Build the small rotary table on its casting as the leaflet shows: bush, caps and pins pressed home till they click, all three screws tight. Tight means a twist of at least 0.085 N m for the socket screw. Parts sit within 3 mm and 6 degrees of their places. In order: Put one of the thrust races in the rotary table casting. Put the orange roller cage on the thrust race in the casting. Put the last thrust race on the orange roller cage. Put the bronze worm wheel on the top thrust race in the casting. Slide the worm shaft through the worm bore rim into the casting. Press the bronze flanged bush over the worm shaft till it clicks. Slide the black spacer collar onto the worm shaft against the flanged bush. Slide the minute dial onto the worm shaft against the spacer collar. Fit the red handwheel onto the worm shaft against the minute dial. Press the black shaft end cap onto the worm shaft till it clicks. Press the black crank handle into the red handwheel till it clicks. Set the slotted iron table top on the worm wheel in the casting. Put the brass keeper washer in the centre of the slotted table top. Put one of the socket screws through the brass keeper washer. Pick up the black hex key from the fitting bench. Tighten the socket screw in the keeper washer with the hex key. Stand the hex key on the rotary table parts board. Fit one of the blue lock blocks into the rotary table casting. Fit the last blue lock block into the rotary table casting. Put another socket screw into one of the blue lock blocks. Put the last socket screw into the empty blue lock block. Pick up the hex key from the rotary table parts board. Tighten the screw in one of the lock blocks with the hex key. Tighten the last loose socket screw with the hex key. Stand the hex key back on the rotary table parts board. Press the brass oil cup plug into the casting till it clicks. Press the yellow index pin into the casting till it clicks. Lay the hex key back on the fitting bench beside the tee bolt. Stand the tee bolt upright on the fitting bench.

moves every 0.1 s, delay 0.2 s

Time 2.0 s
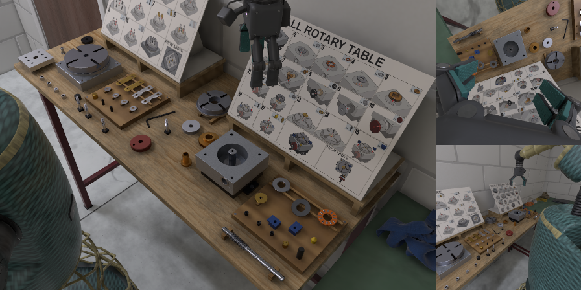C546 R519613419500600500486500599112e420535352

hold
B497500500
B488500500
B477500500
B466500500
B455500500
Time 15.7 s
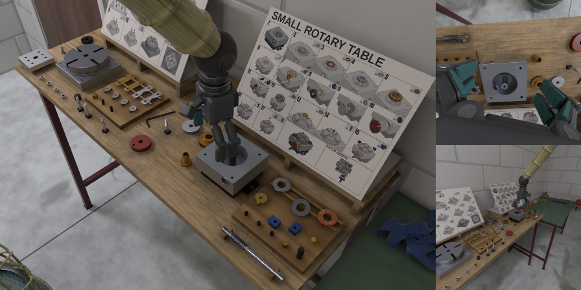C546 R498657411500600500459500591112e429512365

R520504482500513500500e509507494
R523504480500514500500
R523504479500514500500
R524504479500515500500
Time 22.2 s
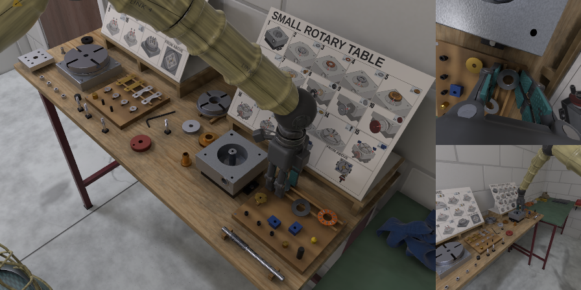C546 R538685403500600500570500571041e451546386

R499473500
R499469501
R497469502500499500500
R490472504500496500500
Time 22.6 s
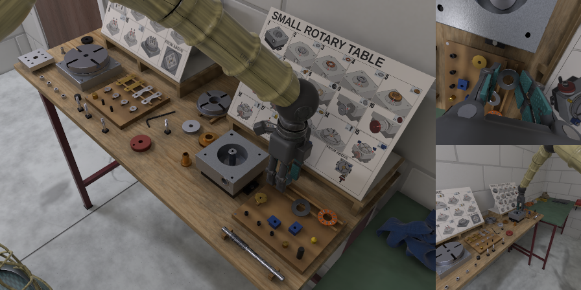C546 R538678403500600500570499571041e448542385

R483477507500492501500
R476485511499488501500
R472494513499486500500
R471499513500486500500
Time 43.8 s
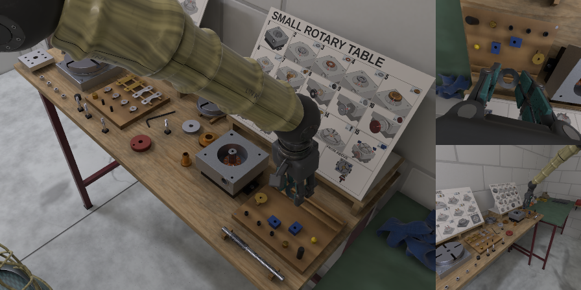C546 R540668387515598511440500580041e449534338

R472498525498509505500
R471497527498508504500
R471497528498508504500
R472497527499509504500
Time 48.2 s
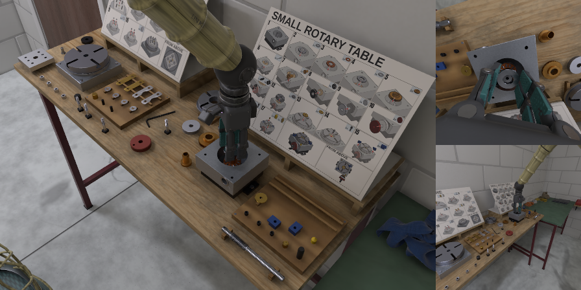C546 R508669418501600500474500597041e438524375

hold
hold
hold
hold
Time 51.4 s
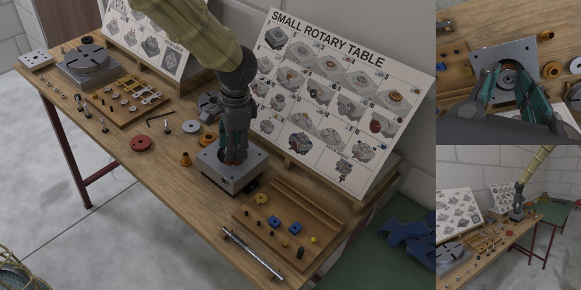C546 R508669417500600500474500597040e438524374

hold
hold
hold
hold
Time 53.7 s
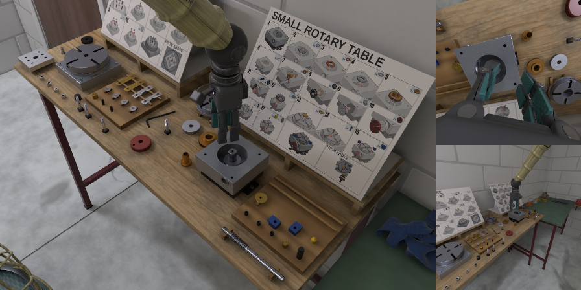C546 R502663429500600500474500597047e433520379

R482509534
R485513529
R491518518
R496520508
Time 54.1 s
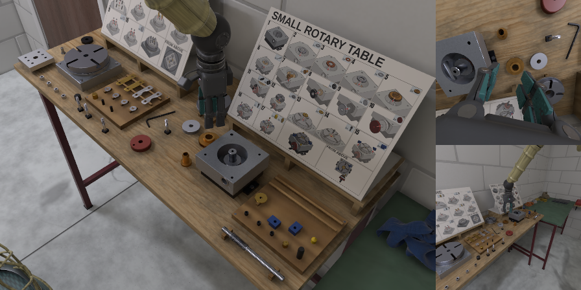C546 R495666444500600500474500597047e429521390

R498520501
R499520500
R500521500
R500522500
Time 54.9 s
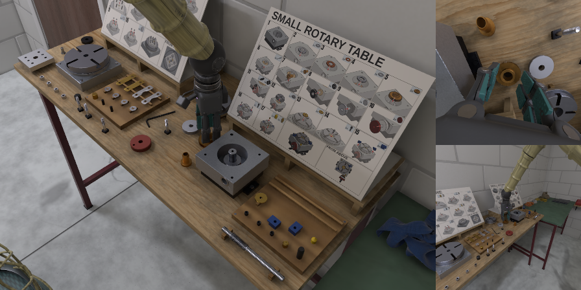C546 R493684447500600500474500597047e434532399

R499504499
R499501500
hold
hold
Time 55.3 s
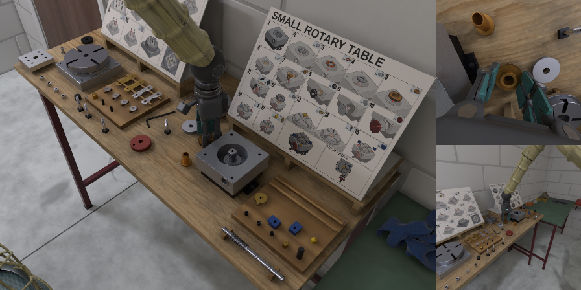C546 R493688447500600500474500597047e436535400

R499499501
hold
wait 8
R499499501500500500474
hold
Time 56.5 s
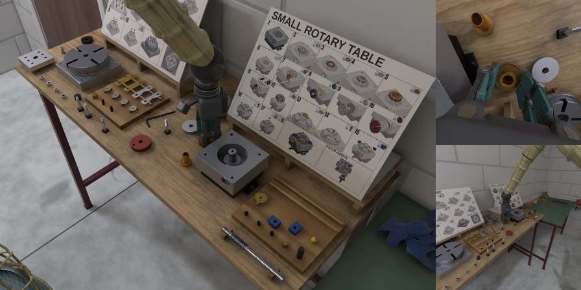C546 R493687447500600500474500597047e436535401

hold
R500500500
hold
hold
hold
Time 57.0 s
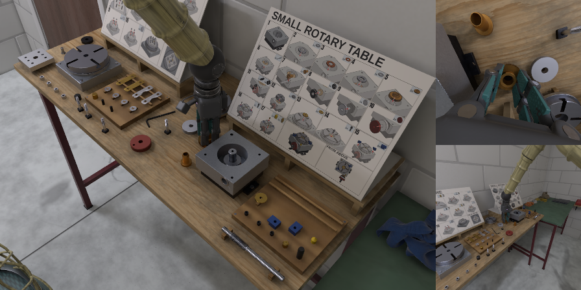C546 R493687447500600500474500597030e436534401

hold
hold
hold
R501501498
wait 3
R499495500
R499488499
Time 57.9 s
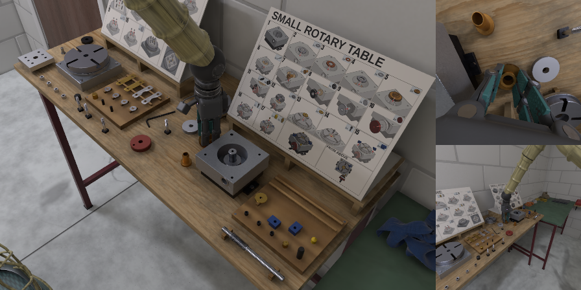C546 R493687447500600500474500597030e436535400

R500476500e493486491
R499466501
R499460501
R500459500
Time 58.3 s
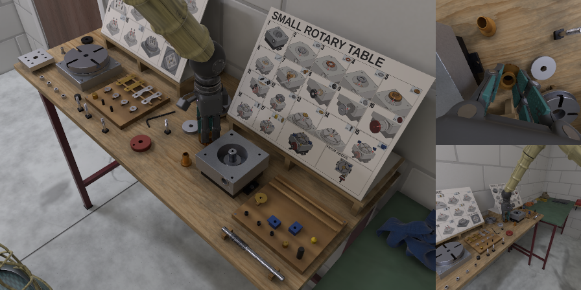C546 R493683447500600500474500597030e434531398

R503462495
R506467488
R511480478
R515492470
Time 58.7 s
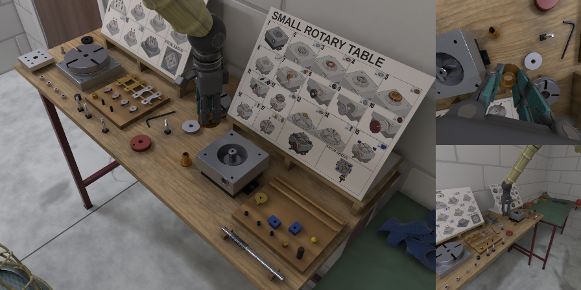C546 R493666446500600500474500597030e428522393

R518498466
R519499465e511500474
R517498465
R516498466
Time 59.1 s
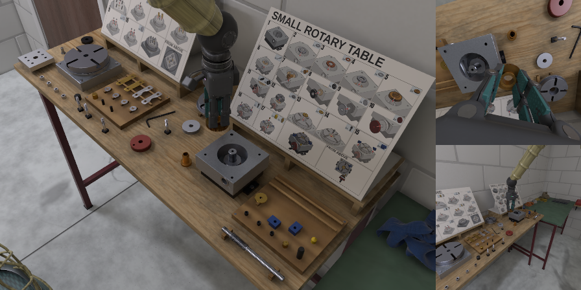C546 R500661434500600500474499597030e430519383

R513502472
R510505478
R505507488
R501507496
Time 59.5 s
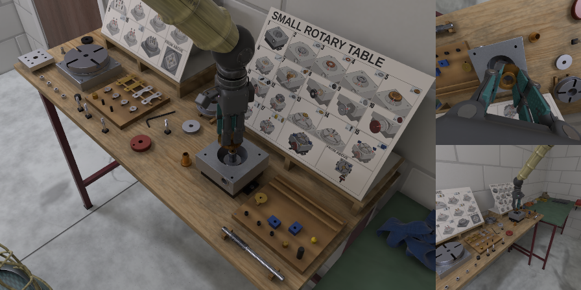C546 R507661420500600501474499597030e434519373

R499506501
R499503501
R499501500
hold
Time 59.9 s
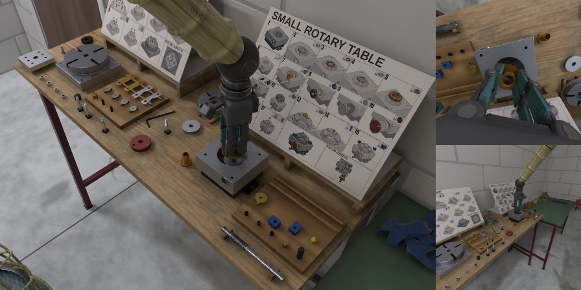C546 R509664417500600500474500597030e436521372

R499499501
R499498502
hold
hold
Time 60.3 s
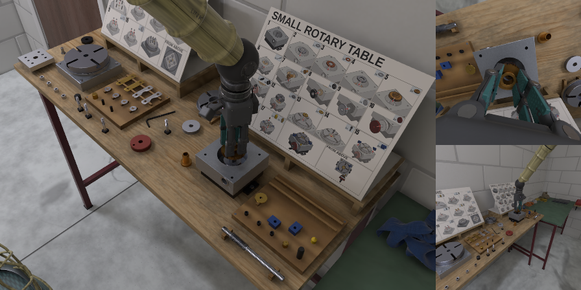C546 R508665417500600500474500597030e436522372

R499498500
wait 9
R499499501
R498500501
hold
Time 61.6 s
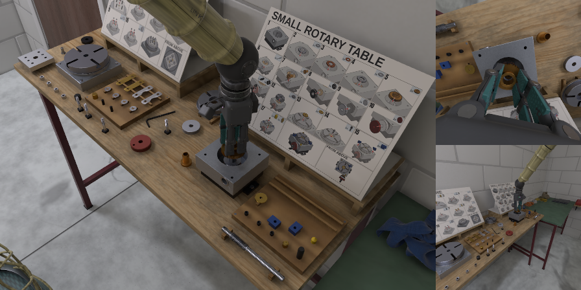C546 R508665417500600500474500597030e436521372

R499500500
hold
hold
hold
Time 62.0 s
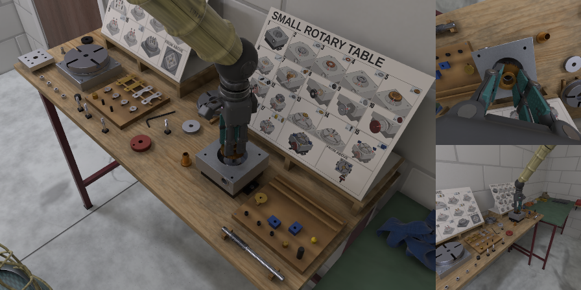C546 R508665417500600500474500597030e436522373

R499499500
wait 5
R500499501
R500500501
hold
R499501500
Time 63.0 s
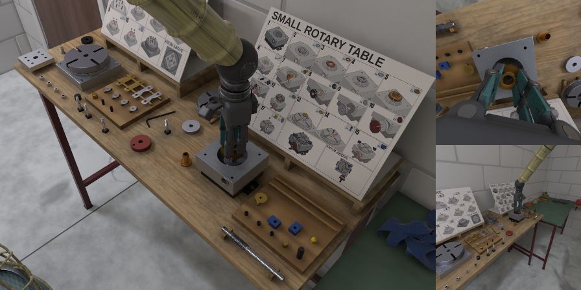C546 R508666417500600500474500597030e436522373

R499501499
hold
R499502499
hold
R499503499
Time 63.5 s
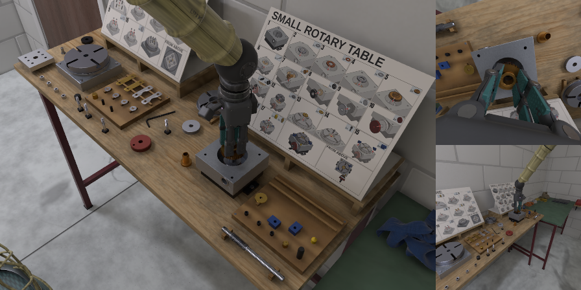C546 R508666417500600500474500597030e436522373

hold
hold
R499504499
hold
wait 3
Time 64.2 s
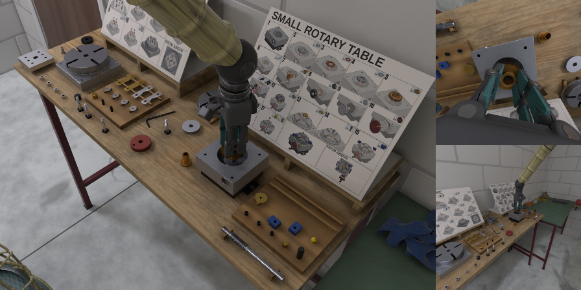C546 R508666417500600500474500597030e436522373

hold
hold
hold
R499503499
R499502499
R499501499
R499500499
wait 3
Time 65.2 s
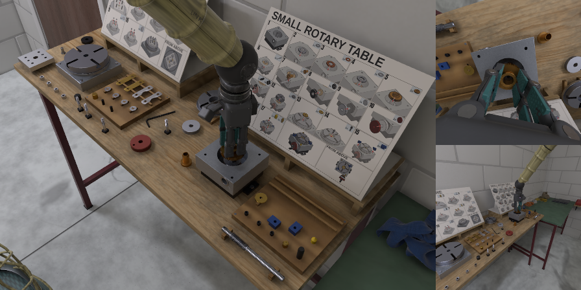C546 R508666417500600500474500597030e437522373

hold
R499499500
hold
hold
R499498500
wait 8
R499499500
R499500500
R499501500
R499501500
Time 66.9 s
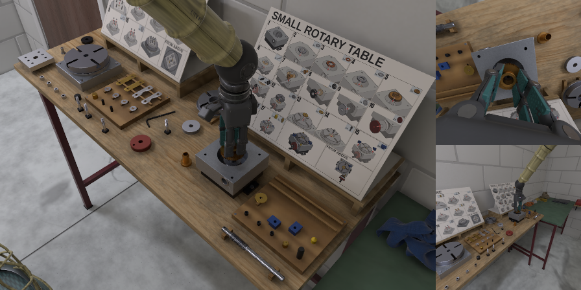C546 R508666417500600500474500597030e437522373

R499501500
R499501500
hold
R499500500
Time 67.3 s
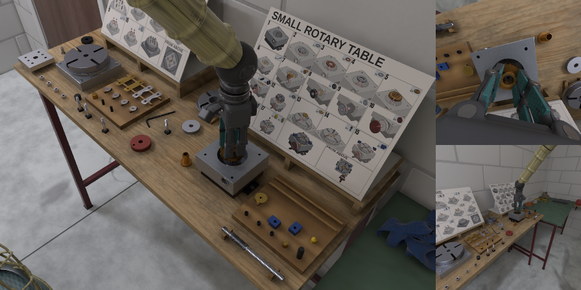C546 R508667417500600500474500597030e437522373

hold
hold
hold
R499499500
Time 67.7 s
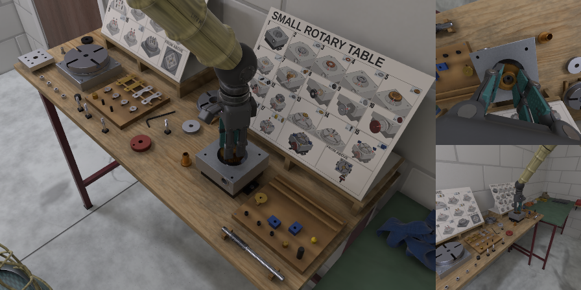C546 R508668417500600500474500597030e437523373

R499501500
R499503500
R499504500
R499505500
R499505500
R499505500
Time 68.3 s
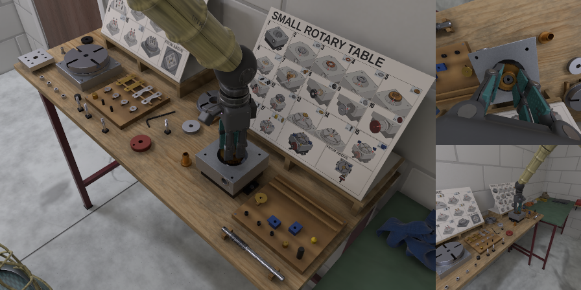C546 R508669417500600500474500597030e438523374

R499506500
hold
hold
hold
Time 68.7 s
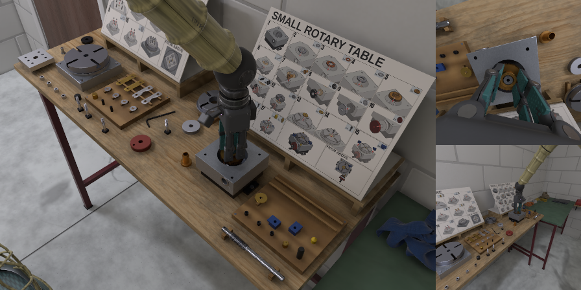C546 R508671417500600500474500597029e438524374

hold
R499498499
R499499499
hold
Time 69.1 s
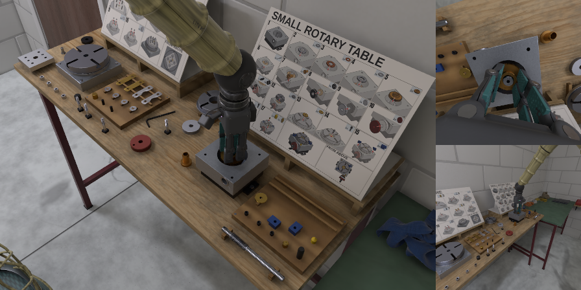C546 R508671417500600500474500597029e439525374

hold
hold
R499499499500500500515
hold
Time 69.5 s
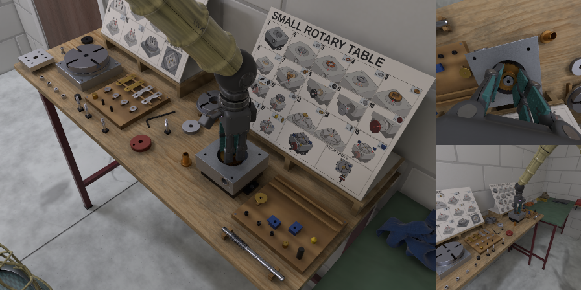C546 R508671417500600500474500597029e439525374

hold
R499500502
hold
hold
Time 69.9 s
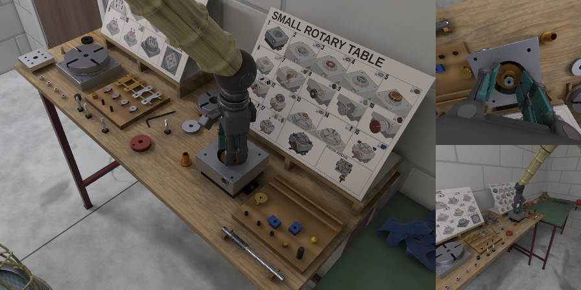C546 R508671416500600501474499597045e439524374

hold
hold
R500499500
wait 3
R500493499500498500490
R500486496500495500500
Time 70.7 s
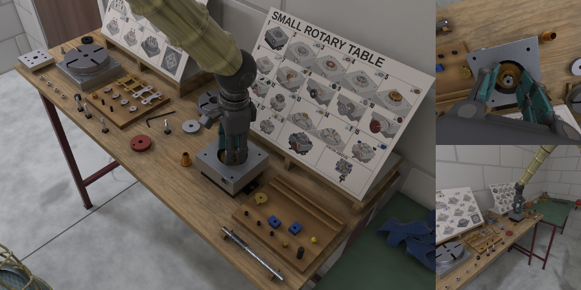C546 R508671417500600500474500597045e439525374

R500481492500490499500
R501481487500485499500
R502488484501483500500e503496468
R503496482501482500500
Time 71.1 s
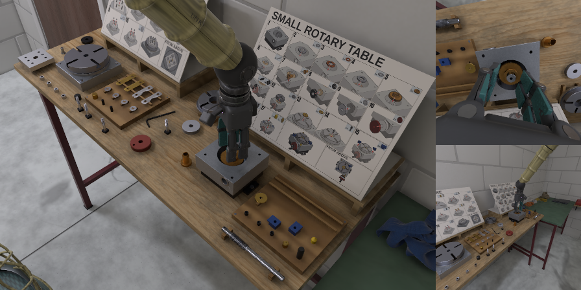C546 R508665414501600501463500593039e437522370

R503501480501482499500
R502501481501482499500
R501500482501482499500
R502499482502482499500
